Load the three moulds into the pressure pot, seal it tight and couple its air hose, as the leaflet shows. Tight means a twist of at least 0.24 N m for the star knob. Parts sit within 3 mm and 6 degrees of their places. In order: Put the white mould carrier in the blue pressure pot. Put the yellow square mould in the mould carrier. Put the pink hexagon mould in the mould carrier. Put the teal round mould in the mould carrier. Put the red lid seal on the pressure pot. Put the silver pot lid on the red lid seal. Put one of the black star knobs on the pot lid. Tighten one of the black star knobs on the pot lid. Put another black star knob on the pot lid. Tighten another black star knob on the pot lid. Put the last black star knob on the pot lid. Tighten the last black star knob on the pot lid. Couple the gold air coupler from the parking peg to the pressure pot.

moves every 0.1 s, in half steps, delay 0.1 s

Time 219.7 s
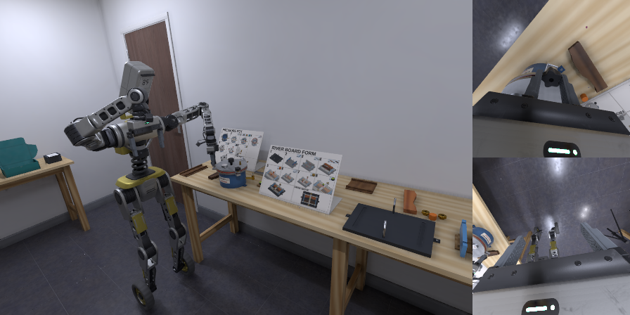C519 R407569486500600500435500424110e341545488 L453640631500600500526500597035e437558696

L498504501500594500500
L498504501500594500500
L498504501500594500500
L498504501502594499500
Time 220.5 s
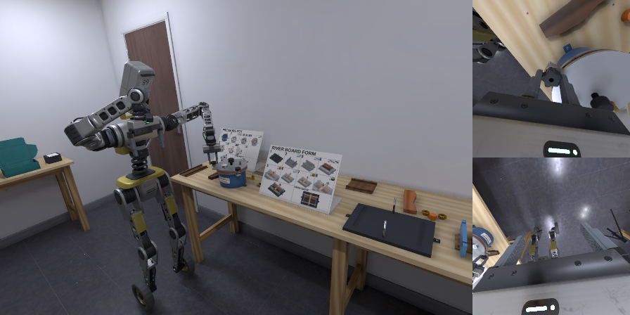C519 R406569486500600500435500424110e341545488 L453640630500600500600500501035e438558695

L498504501500594500500
L497504502500596500500
L498504501500596500500
L498504501500594500500
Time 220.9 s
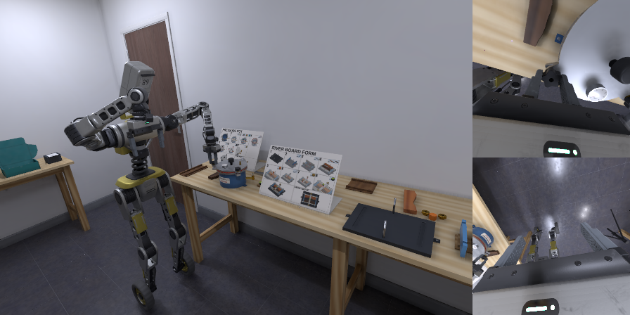C519 R406569486500600500435500424110e341545488 L452640630500600500577500437035e438558695

L498504501500594500500
L498504501500594500500
L498504501500594500500
L498504501500594500500
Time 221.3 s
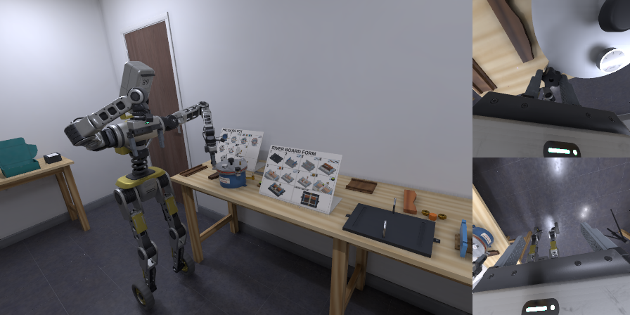C519 R406569486500600500435500424110e341545488 L452640630500600500519500402035e438557695

L498504501500594500500
L500504500500594500500e499504503
L500504500500596500500
L500504500500592500500
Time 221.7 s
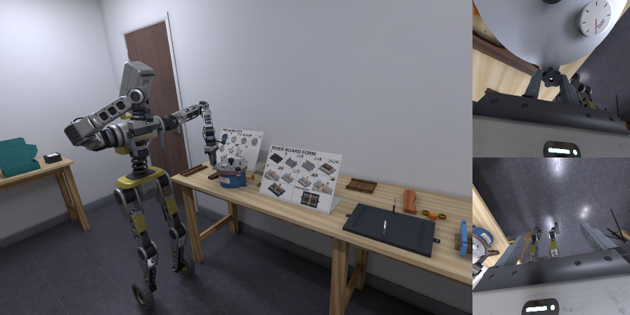C519 R406569486500600500435500424110e341545488 L452641631500600500452500412035e438557695

L498504501500574500500
L498502501500554500500
L498502501500532500500
hold
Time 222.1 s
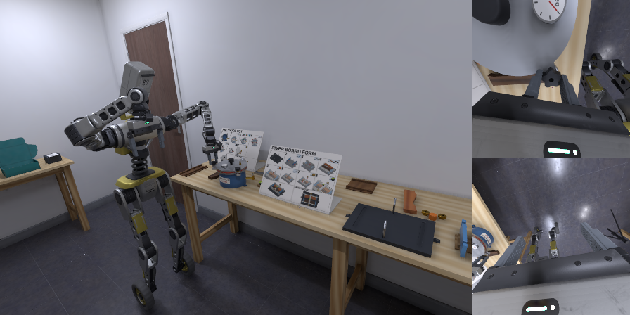C519 R407569486500600500435500424110e341545488 L452641631500600500412500452035e438556695

hold
L498498501
L498494501
L498492501
L498490501
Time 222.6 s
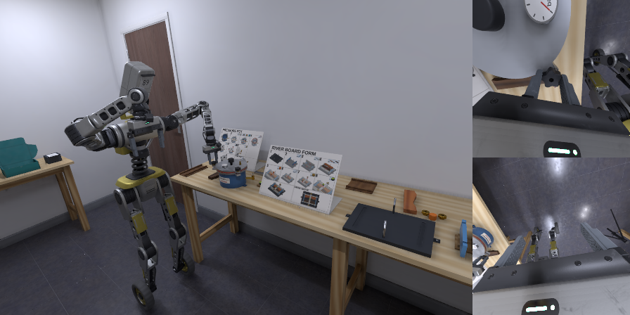C519 R407569486500600500435500424110e342545488 L452641631500600500411500454035e437556695

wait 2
L499494498500502500516
L499498498
L499498498500500500500
L502502499500494500500
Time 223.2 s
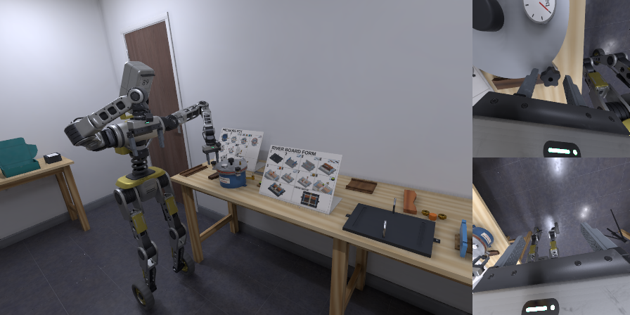C519 R406568487500600500435500424110e342545488 L452640631500600500411500455051e438556695

L502502499500470500500
L500500500500440500500
L498500501500416500500
L498500501500404500500
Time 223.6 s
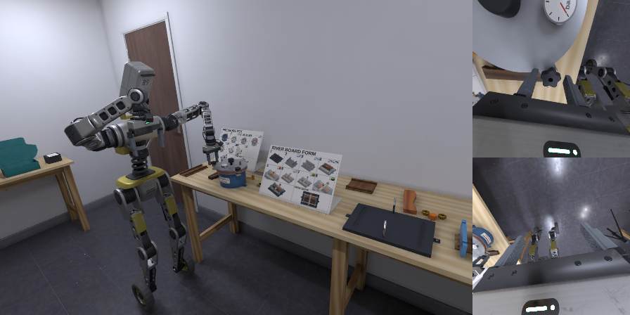C519 R406569486500600500435500424110e341545488 L452640630500600500436500423051e438557695

L500500500500398500500
L500500500500396500500
L502500499500396500500
L502500499500396500500
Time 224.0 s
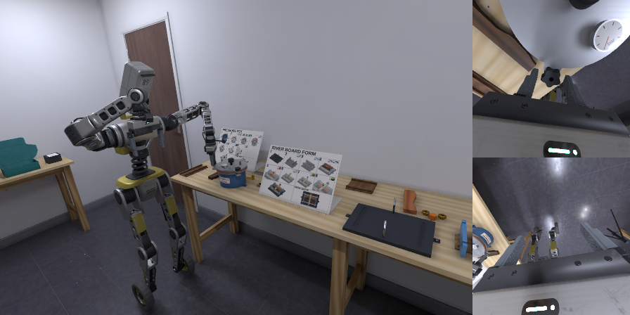C519 R406569486500600500435500424110e341545488 L452640630500600500508500400051e438557695

L500500500500396500500
L499500503500396500500
L499500503500396500500
L500500500500396500500
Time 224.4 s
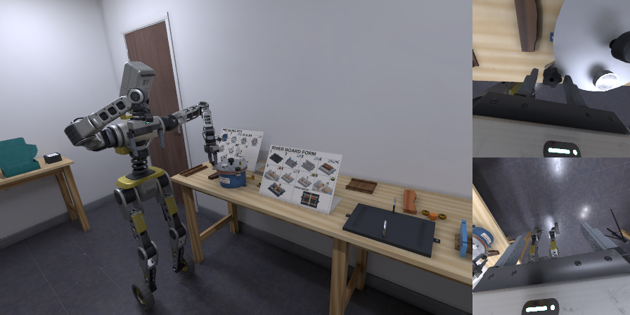C519 R406569486500600500435500424110e341545488 L452640631500600500577500436051e437557695

L500500500500396500500
L501500502500396500500
L500500500500396500500
L500500500500396500500
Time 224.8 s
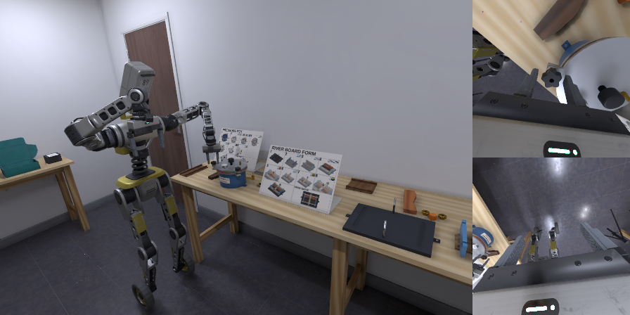C519 R406569487500600500435500424110e341545488 L452640631500600500600500509051e437558696

L500500500500396500500
L500500500500396500500
L499500498500398500500
L499500498502398499500
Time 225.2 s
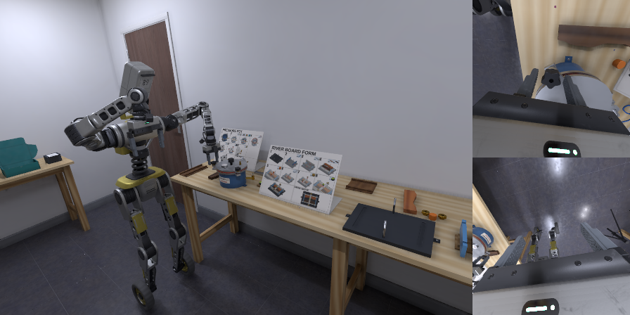C519 R406569486500600500435500424110e341545488 L452640631500600500564500576051e437558696

L500500500502396499500
L500500500500396500500
L500500500500396500500
L501500502500396500500
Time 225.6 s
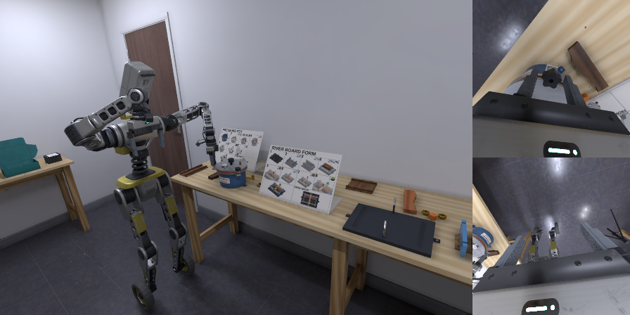C519 R406569487500600500435500424110e341545488 L452640631500600500492500600051e437558696

L501500502500396500500
L500500500500396500500
L500500500500396500500
L500500500500398500500
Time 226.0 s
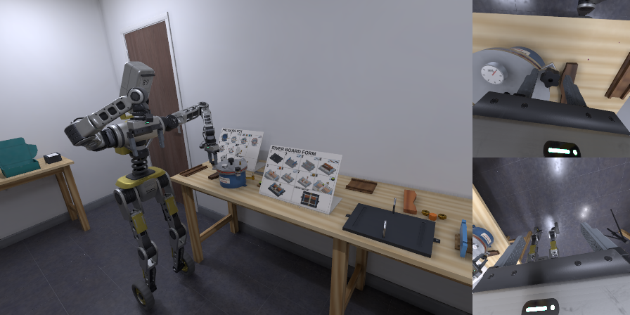C519 R406569486500600500435500424110e341545488 L452640631500600500423500564051e437558696

L500500500500410500500
L499500498500426500500
L499500498500456500500
hold
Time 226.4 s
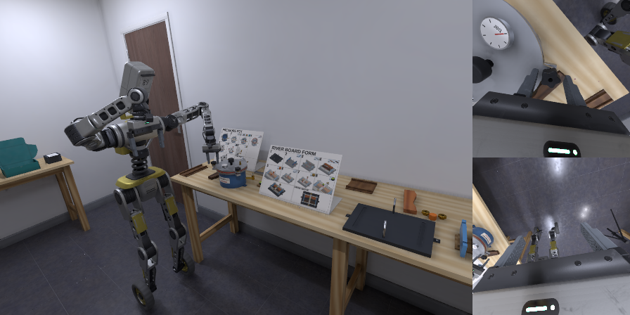C519 R406569486500600500435500424110e341545488 L452640631500600500402500518051e437558696

hold
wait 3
L502500499
hold
hold
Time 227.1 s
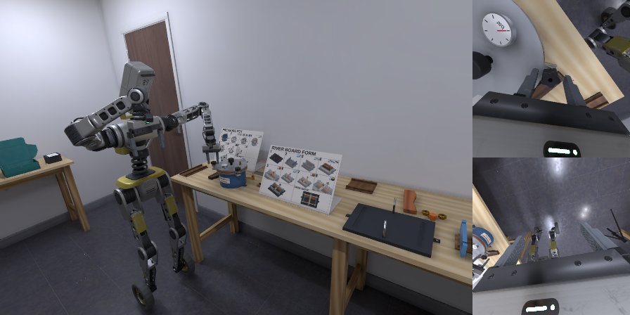C519 R406569486500600500435500424110e341545488 L452640631500600500401500516051e437558696

hold
L500500500500500500460
L500500500500500500460
L498502501500500500465
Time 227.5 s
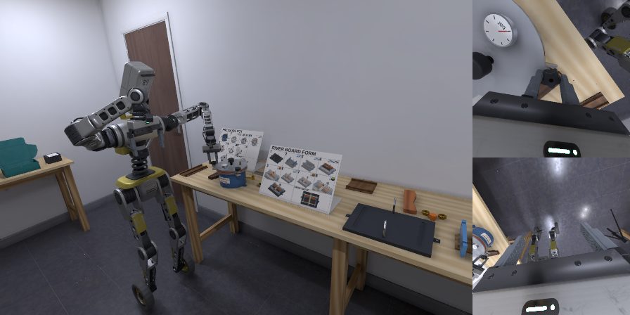C519 R407569486500600500435500424110e341545488 L452640631500600500401500516035e437559696

hold
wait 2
L500502500500512500500
L500502500500534500500
L500502500500560500500
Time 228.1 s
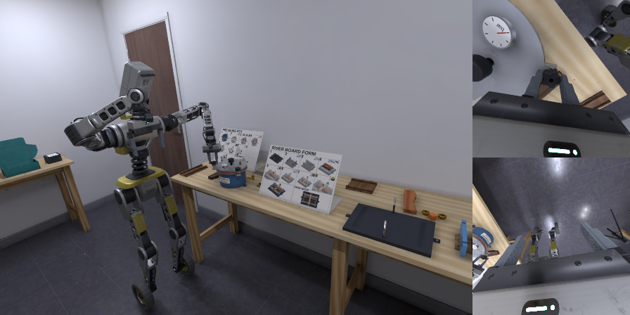C519 R406569486500600500435500424110e342545488 L452640631500600500402500522035e437559696

L500502500500580500500
L500502500500590500500
L500502500500594500500
L500502500500594500500
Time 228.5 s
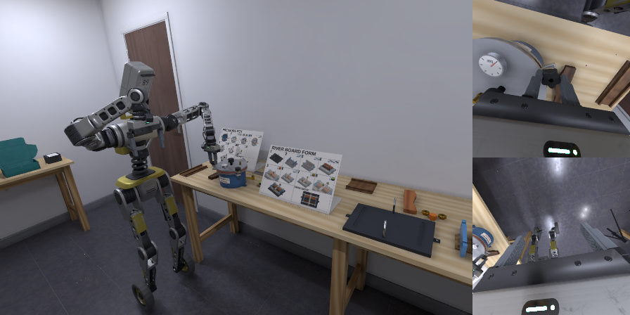C519 R406569487500600500435500424110e341545488 L452640631500600500438500579035e437558696

L500502500500594500500
L500502500500594500500e499506503
L500502500500594500500
L500502500500594500500
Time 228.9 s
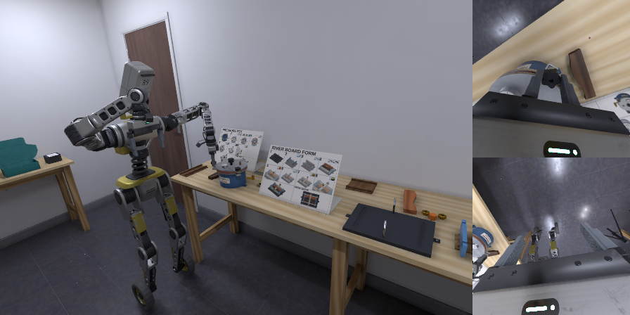C519 R406568486500600500435500424110e341545488 L452640631500600500495500600035e437559696

L500502500500592500500
L502502499500592500500
L501502497500594500500
L501502497500594500500
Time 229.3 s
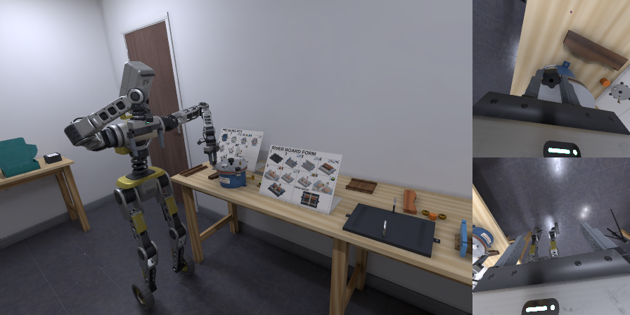C519 R406568487500600500435500424110e341545488 L453640631500600501566500575035e437559696

L501502497500594500500
L501502497500594500500
L501502497500594500500
L501502497498594501500
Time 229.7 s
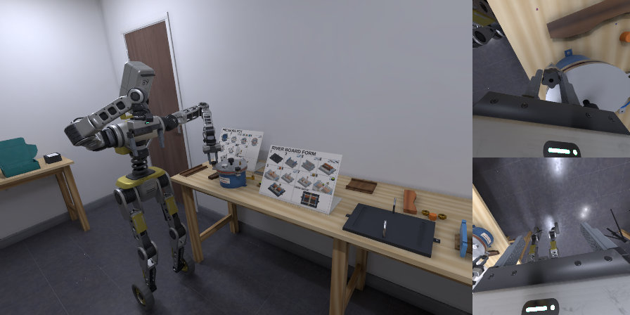C519 R406568487500600500435500424110e341545488 L453640631500600501599500515035e438559696

L501502497498594501500
L501502497498594501500
L501502497498594501500
L499502498498594501500
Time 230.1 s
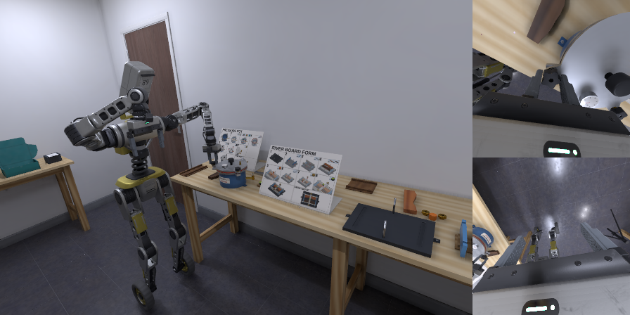C519 R406568487500600500435500424110e341545488 L453640631500600501585500448035e438558695

L499502498500594500500
L499502498500594500500
L499502498498594501500
L497502499498594501500
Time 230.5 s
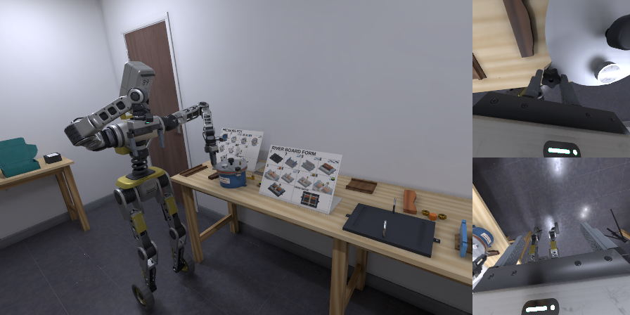C519 R406569487500600500435500424110e341545488 L453641630501600500532500405035e438558695

L497502499500594500500
L497502499500596500500
L497502499500596500500
L497502499501594502500
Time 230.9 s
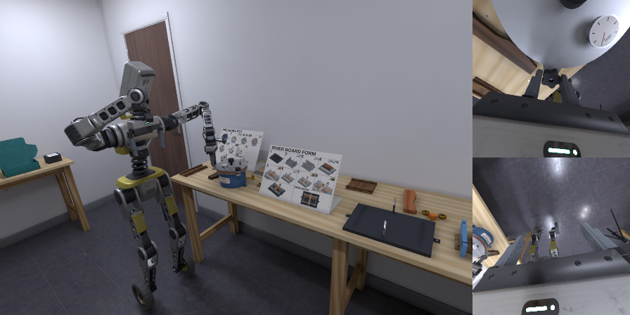C519 R407569486500600500435500424110e341545488 L453641630501600500463500407035e438557695

L499502498501594502500
L500502500500586500500
L500502500500570500500
L500502500500548500500
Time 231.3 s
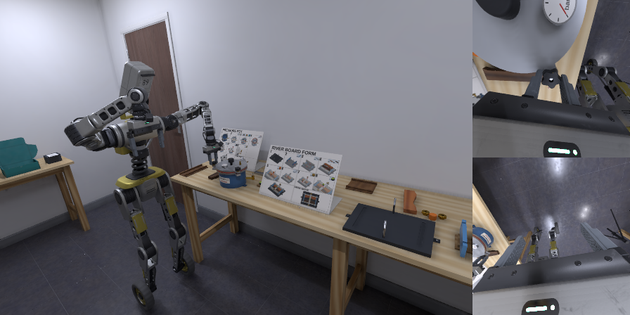C519 R406569486500600500435500424110e341545488 L452641630500600500416500446035e438557695

L500502500500522500500
hold
L500502500500502500500
hold
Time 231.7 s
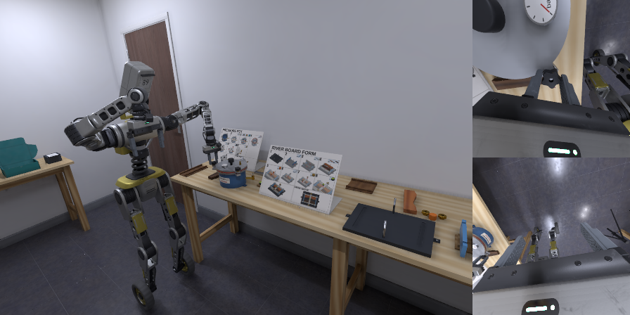C519 R406569486500600500435500424110e341545488 L452641630500600500411500454035e438557695

hold
L500502500500500500516
hold
hold
L499502503
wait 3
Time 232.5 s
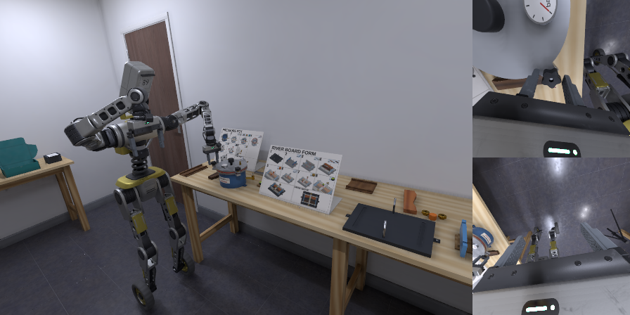C519 R406569486500600500435500424110e341545488 L452641631500600500411500455051e438556695

hold
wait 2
L502500499500484500500
L502500499500454500500
L502500499500426500500
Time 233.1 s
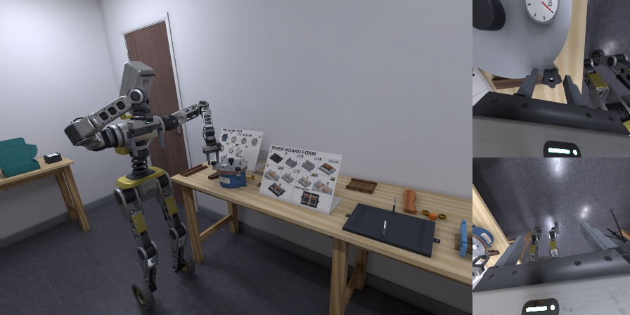C519 R406569486500600500435500424110e341545488 L453641631500600500416500446051e438556695

L500500500500408500500
L500500500500400500500
L499500498500398500500
L499502498500396500500
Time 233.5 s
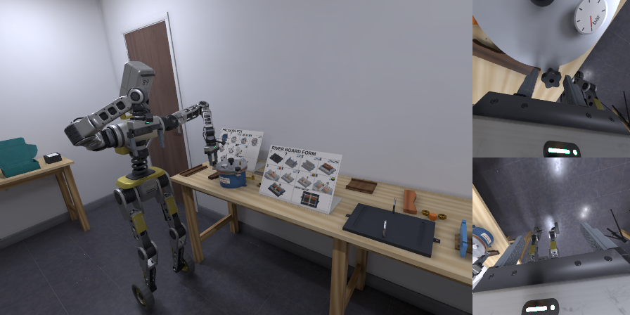C519 R406569487500600500435500424110e341545488 L453641631500600500470500405051e438557695

L498502501500396500500
L499500503500396500500
L500498500500396500500
L500498500500396500500
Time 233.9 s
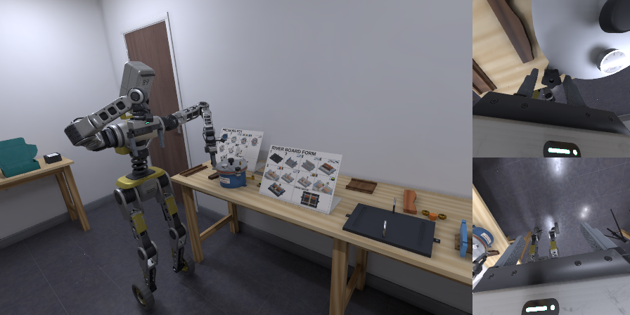C519 R406569487500600500435500424110e341545488 L452641631500600500546500411051e438558695

L500500500500396500500
L500500500500396500500
L500500500499396498500
L498500501500396500500
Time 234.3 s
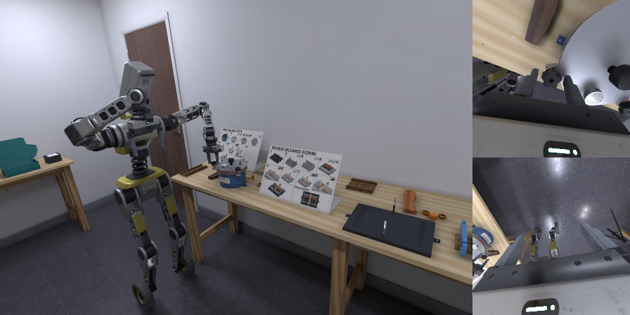C519 R406569486500600500435500424110e341545488 L453641630500600501592500461051e438558695

L500500500500396500500
L502500499500396500500
L500500500500396500500
L500500500500396500500
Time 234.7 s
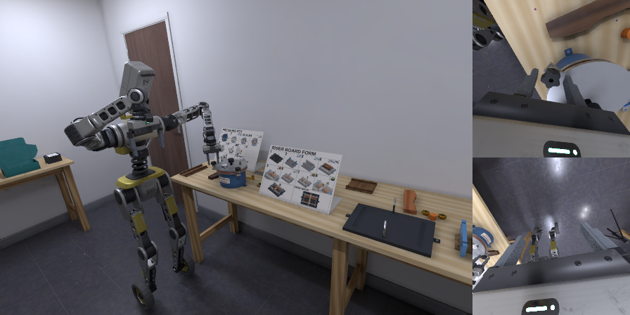C519 R407569486500600500435500424110e341545488 L453641631500600500589500546051e438558695

L500500500500398500500
L500500500500396500500e497508504
L500500500500396500500
L500500500500396500500
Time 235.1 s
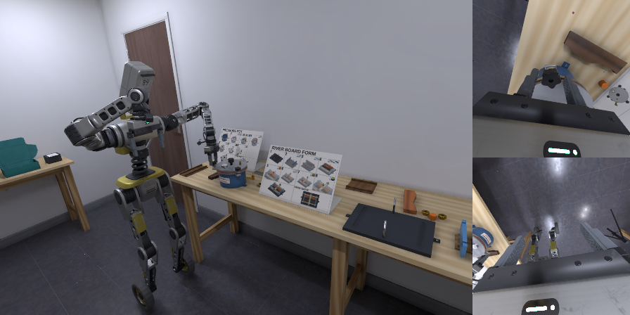C519 R406569486500600500435500424110e341545488 L453641631499600500539500592051e437559696

L500500500500396500500
L500500500500396500500
L500500500500396500500
L500500500500396500500
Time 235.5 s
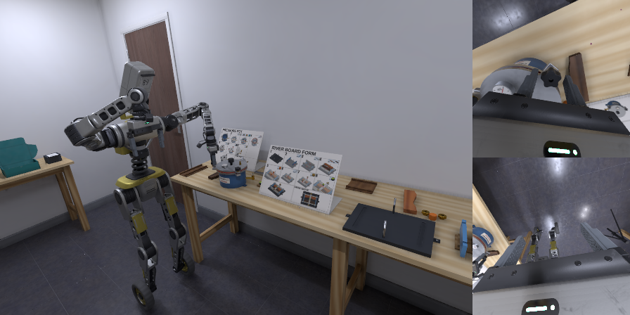C519 R406569486500600500435500424110e341545488 L453641631500600499454500589051e437559696

L500500500501396502500
L500500500501404502500
L500500500500416500500
L500502500500442500500
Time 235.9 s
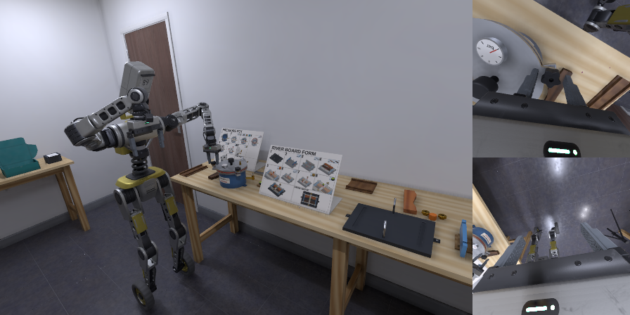C519 R407569486500600500435500424110e341545488 L453641631500600500406500534051e437559696

L500500500500474500500
L500500500
hold
L500500500500500500500
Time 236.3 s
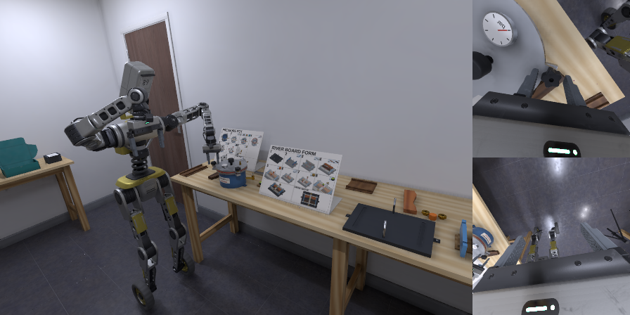C519 R406569487500600500435500424110e341545488 L453641631500600499401500515051e437559696

hold
hold
L500500500500500500460
L500500500500500500460
L500500500500500500465
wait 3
L500500500500512500500
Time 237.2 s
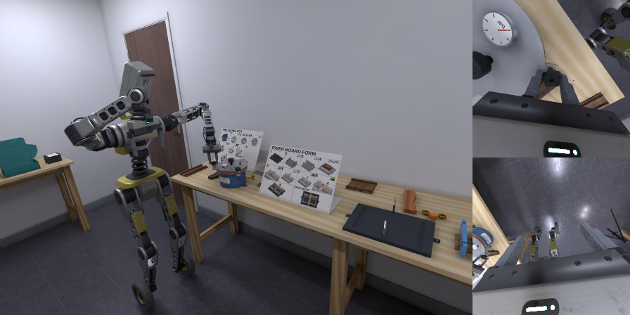C519 R406569486500600500435500424110e341545488 L452641631500600499401500515035e437559696

L500502500500536500500
L500502500500560500500
L500502500500580500500
L500502500500590500500
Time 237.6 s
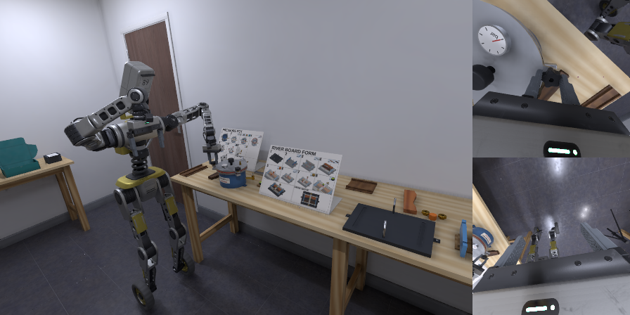C519 R406569486500600500435500424110e341545488 L453641631500600500408500538035e437559696

L500502500500594500500
L500502500500594500500
L498502501500594500500
L498502501500594500500
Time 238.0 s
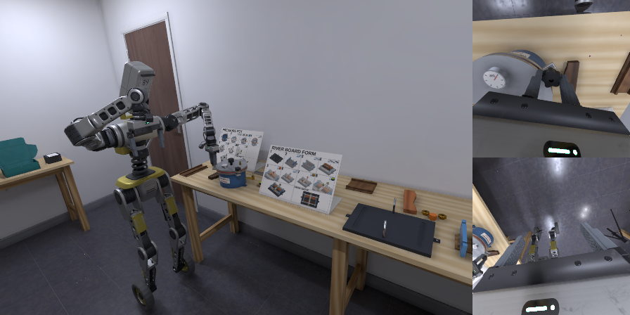C519 R406569486500600500435500424110e341545488 L453641631499600500460500592035e437559696

L498500501500596500500
L498500501500596500500
L498500501500594500500
L498500501500594500500
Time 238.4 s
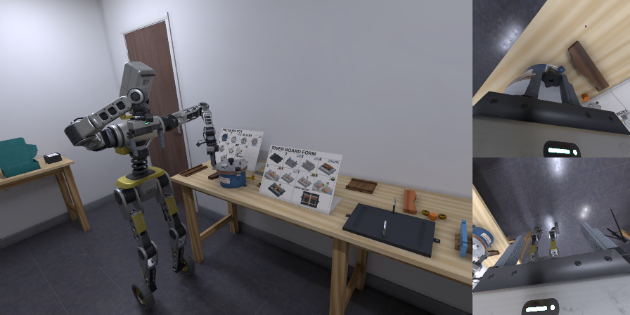C519 R407569486500600500435500424110e341545488 L453641631499600500520500598035e438559696

L498500501500594500500
L498500501500594500500
L498500501500594500500
L500500500500596500500
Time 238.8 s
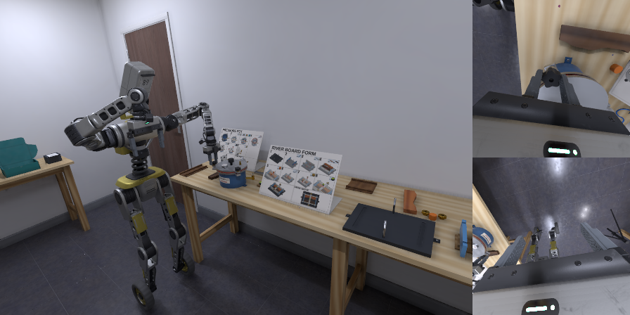C519 R407569486500600500435500424110e341545488 L453641630500600500583500555035e438559696

L500500500500596500500
L500500500500594500500
L500500500500594500500
L502500499500594500500
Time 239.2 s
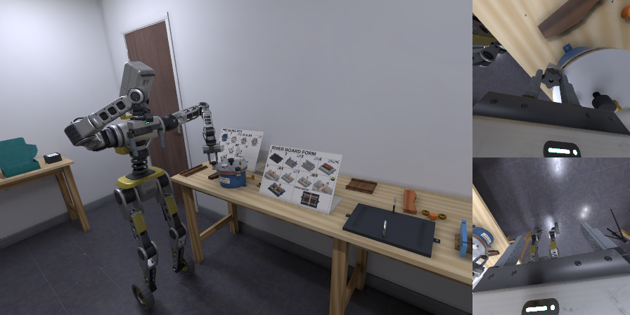C519 R407569487500600500435500424110e341545488 L453641631500600500599500489033e438558695

L501500497500594500500
L499500498500594500500
L499500498500596500500
L499500498500596500500
